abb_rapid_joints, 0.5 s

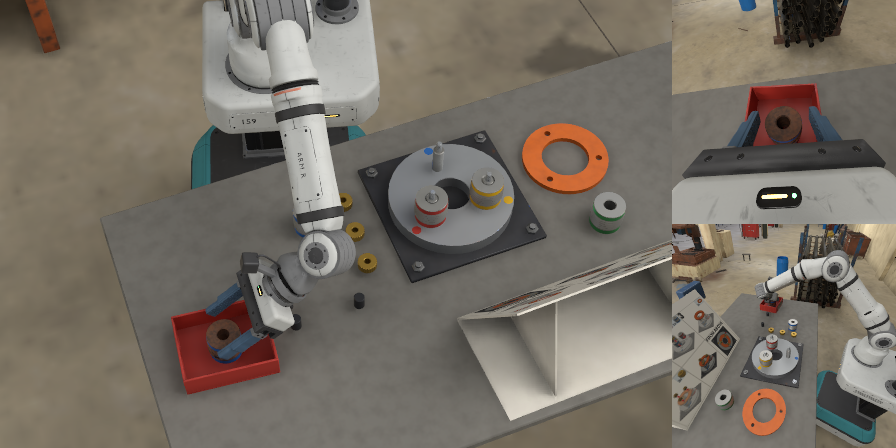R joints -8 43 80 -60 66 -65, 727 -83 55, 19 -77 -61, -97 -23 -1, 70. Torso joints 354. Camera 1563 77 1559, -56 2 -83, 7 100 -2
MoveAbsJ [-8.1,43.0,80.3,-59.6,66.4,-64.5], vmax, fine, tool0;
g_MoveTo 70.3;
Set_torso [353.5];

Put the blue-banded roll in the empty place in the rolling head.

MoveAbsJ [-12.7,26.0,103.4,-62.1,54.5,-66.0], vmax, fine, tool0;
